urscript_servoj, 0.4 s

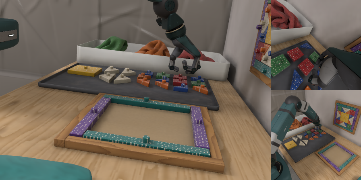R joints -21 49 84 16 15, 668 259 838, -13 11 -98, 98 16 -12, 11, tips 17 28 106, 17 66 108, 6 43 74. Torso joints 591. Base. Camera 586 -661 1033, -7 96 -28, 99 10 9
servoj([-0.3673, 0.8530, 1.4704, 0.2753, 0.2545])
rq_move(225)
set_thumb([0.017, 0.028, 0.106])
set_index([0.017, 0.066, 0.108])
set_middle([0.006, 0.043, 0.074])
set_torso([0.591])
set_base([0.000, 0.000, 0.0000])

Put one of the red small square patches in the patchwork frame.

servoj([-0.3971, 0.8962, 1.4235, 0.2715, 0.2770])
rq_move(226)
set_thumb([0.018, 0.028, 0.106])
set_index([0.017, 0.065, 0.108])
set_base([0.000, 0.000, -0.0002])
